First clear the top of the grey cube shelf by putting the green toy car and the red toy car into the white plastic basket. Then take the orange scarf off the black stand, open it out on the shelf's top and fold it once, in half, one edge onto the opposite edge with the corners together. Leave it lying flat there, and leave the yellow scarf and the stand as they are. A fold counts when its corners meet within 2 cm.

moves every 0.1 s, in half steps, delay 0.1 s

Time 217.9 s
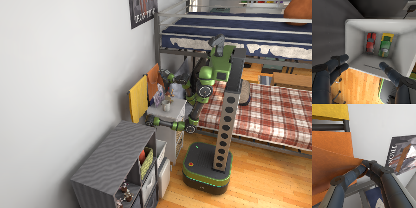C533 R507687687425464556528407478000t500495645i512503647m488503647e582766672 L480830613488595470535533588071t500545646i512456647m488456647e566783606

R501360507498526501500
R497360505500524503500
R494360508501524502500
R490360506501524502500
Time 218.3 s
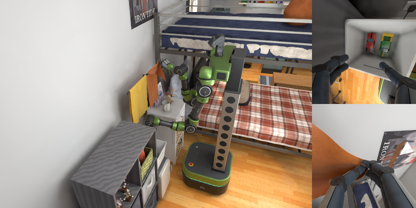C533 R506664688435464567525407475000t500495645i512503647m488503647e567746661 L480830613488595470535532588071t500545646i512456647m488456647e566783606

R488360508503524503500
R487360506503522503500
R488362505505520503500
R490362504505518503500
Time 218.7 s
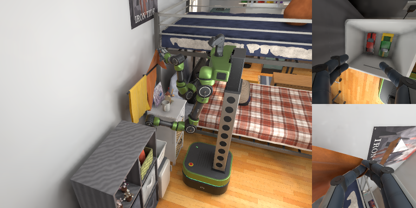C533 R504640689445463575522407470000t500495645i512503647m488503647e557724655 L480830613488595470535533588071t500545646i512456647m488456647e566783606

R493364504505518503500
R494364502505516503500
R496364501505514503500
R498364501508512503500
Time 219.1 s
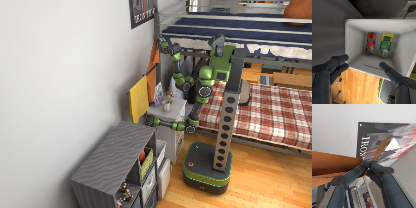C533 R502617689454460580520408466000t500495645i512503647m488503647e552702653 L480830613488595470535533588071t500545646i512456647m488456647e566783606

R500366500508512503500
R502366499510510505500
R505368496510510505500
R509374498510508505500
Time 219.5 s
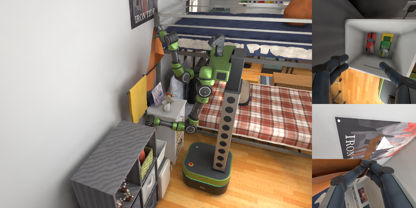C533 R501594689461456581519410460000t500495645i512503647m488503647e551680653 L480830613488595470535533588071t500545646i512456647m488456647e566783606

R511384501511506504500 L503498503
R514396504511506504500 L508492509503502503500
R515410508508506503500 L513482521505504506500
R518424514507506502500 L523468536511508509500
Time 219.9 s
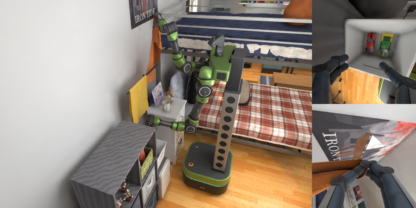C533 R502574689466451580519413454000t500495645i512503647m488503647e554663656 L481830614487595471536532588071t500545646i512456647m488456647e567784606

R519438518505506503500 L532458552516510512500
R521454524504506502500 L542446569521514518500
R522468528504506502500 L550434584525516523500
R525482531503506500500 L556428594530518525500
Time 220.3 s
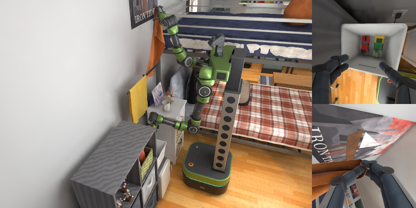C533 R505564692469448580518414451000t500495645i512503647m488503647e556656658 L486822623477596481539527588071t500545646i512456647m488456647e576785606

R526496536501506502500 L559424597531518526500
R528510542500506500500 L557424599534520526500
R530524546498506501500 L557424599534520526500
R531536550497508500500 L557426599534520526500
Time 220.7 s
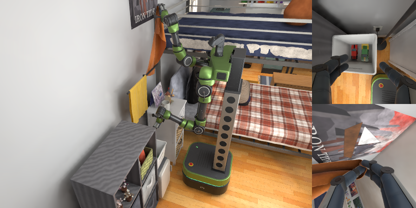C533 R509564698472447580516415450000t500495645i512503647m488503647e553659660 L495809640462592502545517587071t500545646i512456647m488456647e588786604

R531544553496508501500 L559426597532520525500
R533548556494508500500 L559424597532520525500
R533550556494508500500 L558424596534520526500
R535550555494508500500 L559422595534520526500
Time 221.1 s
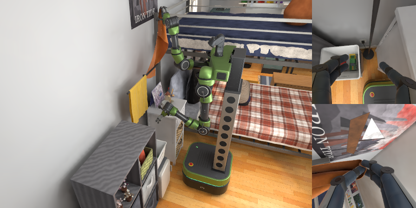C533 R514571707475449583514414451000t500495645i512503647m488503647e548669662 L504796658450583523553508584071t500545646i512456647m488456647e596785600

R535550555494508500500 L559422595534522526500
R533550556494508500500 L561422593534522526500
R533550556494508500500 L561422593534522526500
R533550556496508501500 L559422592534520526500
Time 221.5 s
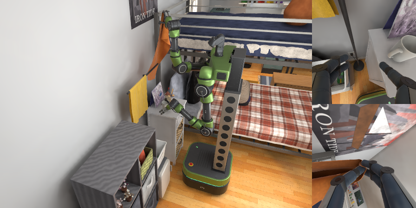C533 R519580716479452585512412453000t500495645i512503647m488503647e544677666 L514783674442568545563502578071t500545646i512456647m488456647e601784595

R533550553496508501500 L561420590534520526500
R532548555496508498500 L562420589534520523500
R532546552494508500500 L564418588532522525500
R529544549 L567416585534522526500
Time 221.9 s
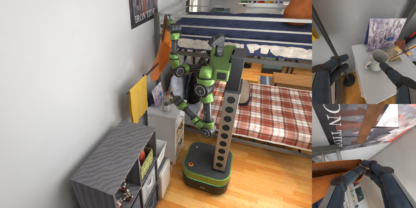C533 R524589725482453587509411454000t500495645i512503647m488503647e541685671 L524769690440549563571497570071t500545646i512456647m488456647e600784591

R527540546496506501500 L567414582534520526500
R526536541497506500500 L569414578534520526500
R525532537496506498500 L567412574532520525500
R521528533 L571410568531520523500
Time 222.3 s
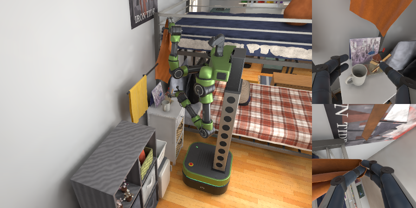C533 R528596732485455588508411456000t500495645i512503647m488503647e539691676 L535754705442526577579496561071t500545646i512456647m488456647e596784591

R519524528497504500500 L570410561531518523500
R515520524497504500500 L565416552527516522500
R514518519 L557428541524514519500
R512514514497502500500 L544444528518510514500
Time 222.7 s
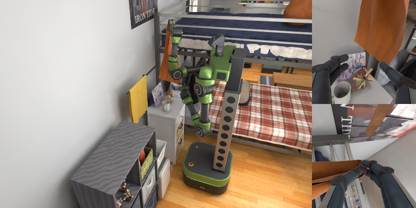C533 R531600737487457589506410457000t500495645i512503647m488503647e538694679 L547738715448505585585498552071t500545646i512456647m488456647e591785595

R509510511498502501500 L531462518514508509500
R508504506 L518478511
L510490505
hold
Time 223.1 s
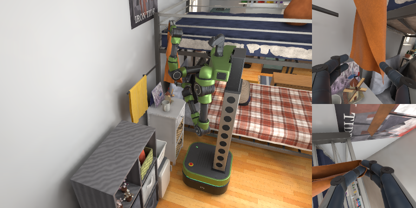C533 R532602739488457590506410458000t500495645i512503647m488503647e538695681 L552732718452496588588498548071t500545646i512456647m488456647e590785597

hold
hold
hold
hold
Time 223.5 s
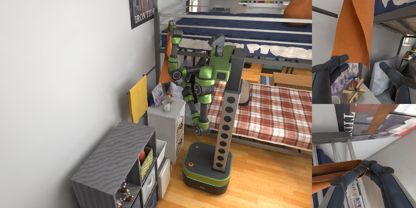C533 R532602739488457590506410458000t500495645i512503647m488503647e538695681 L552732718452496588588498548071t500545646i512456647m488456647e590785597

R504498502
hold
hold
hold
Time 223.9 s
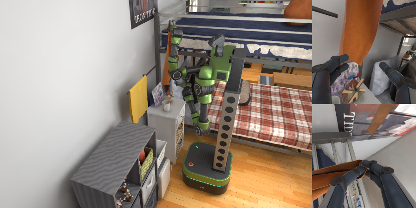C533 R532602739488457590506410458000t500495645i512503647m488503647e538695681 L552732718452496588588498548071t500545646i512456647m488456647e590785597

hold
hold
hold
hold
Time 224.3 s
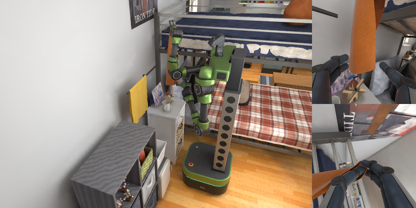C533 R532602739488457590506410458000t500495645i512503647m488503647e538695681 L552732718452496588588498548071t500545646i512456647m488456647e590785597

hold
hold
hold
hold
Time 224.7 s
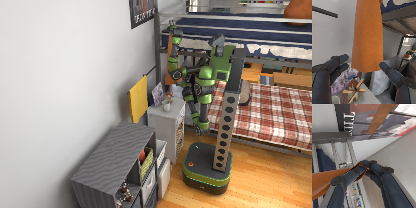C533 R532602739488457590506410458000t500495645i512503647m488503647e538695681 L552732718452496588588498548071t500545646i512456647m488456647e590785597

hold
hold
hold
hold
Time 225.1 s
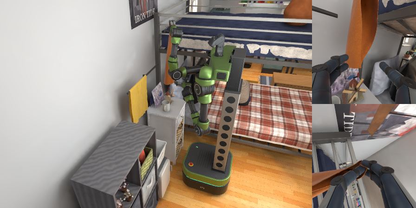C533 R532602739488457590506410458000t500495645i512503647m488503647e538695681 L552732718452496588588498548071t500545646i512456647m488456647e590785597

hold
hold
hold
hold
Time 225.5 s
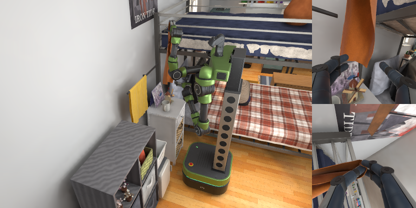C533 R532602739488457590506410458000t500495645i512503647m488503647e538695681 L552732718452496588588498548071t500545646i512456647m488456647e590785597

hold
hold
hold
hold
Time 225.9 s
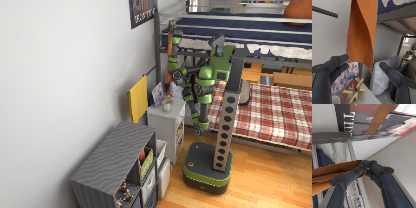C533 R532602739488457590506410458000t500495645i512503647m488503647e538695681 L552732718452496588588498548071t500545646i512456647m488456647e590785597

hold
hold
hold
hold
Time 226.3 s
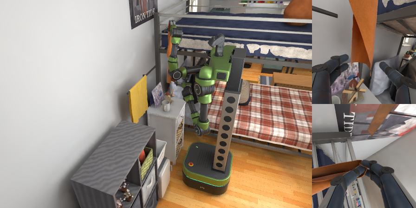C533 R532602739488457590506410458000t500495645i512503647m488503647e538695681 L552732718452496588588498548071t500545646i512456647m488456647e590785597

hold
hold
hold
hold
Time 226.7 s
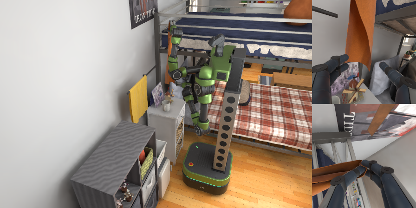C533 R532602739488457590506410458000t500495645i512503647m488503647e538695681 L552732718452496588588498548071t500545646i512456647m488456647e590785597

hold
hold
hold
hold
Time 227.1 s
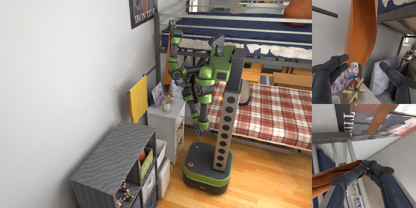C533 R532602739488457590506410458000t500495645i512503647m488503647e538695681 L552732718452496588588498548071t500545646i512456647m488456647e590785597

hold
hold
hold
hold
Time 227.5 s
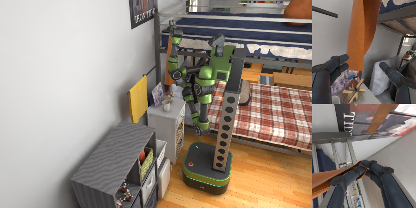C533 R532602739488457590506410458000t500495645i512503647m488503647e538695681 L552732718452496588588498548071t500545646i512456647m488456647e590785597

hold
hold
hold
hold
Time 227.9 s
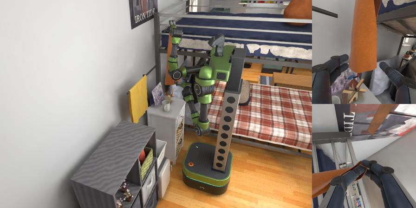C533 R532602739488457590506410458000t500495645i512503647m488503647e538695681 L552732718452496588588498548071t500545646i512456647m488456647e590785597

hold
hold
hold
hold
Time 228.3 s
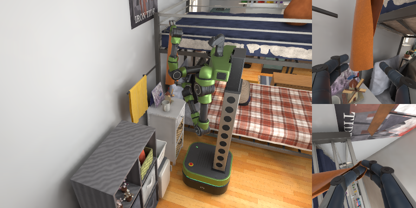C533 R532602739488457590506410458000t500495645i512503647m488503647e538695681 L552732718452496588588498548071t500545646i512456647m488456647e590785597

hold
hold
hold
hold
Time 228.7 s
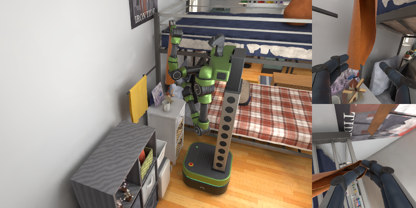C533 R532602739488457590506410458000t500495645i512503647m488503647e538695681 L552732718452496588588498548071t500545646i512456647m488456647e590785597

hold
hold
hold
hold
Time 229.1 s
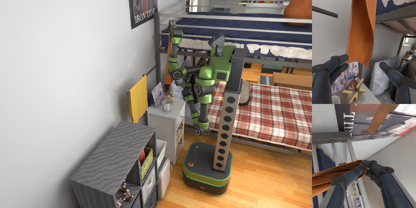C533 R532602739488457590506410458000t500495645i512503647m488503647e538695681 L552732718452496588588498548071t500545646i512456647m488456647e590785597

hold
hold
hold
hold
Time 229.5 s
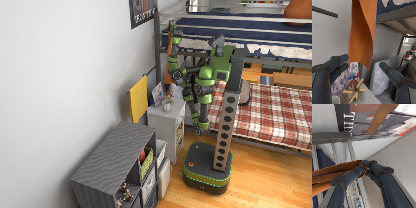C533 R532602739488457590506410458000t500495645i512503647m488503647e538695681 L552732718452496588588498548071t500545646i512456647m488456647e590785597

hold
hold
hold
hold
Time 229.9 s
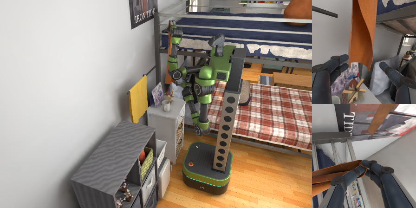C533 R532602739488457590506410458000t500495645i512503647m488503647e538695681 L552732718452496588588498548071t500545646i512456647m488456647e590785597

hold
hold
hold
hold
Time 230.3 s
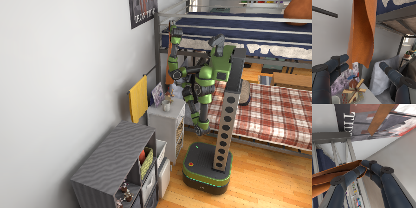C533 R532602739488457590506410458000t500495645i512503647m488503647e538695681 L552732718452496588588498548071t500545646i512456647m488456647e590785597

hold
hold
hold
hold
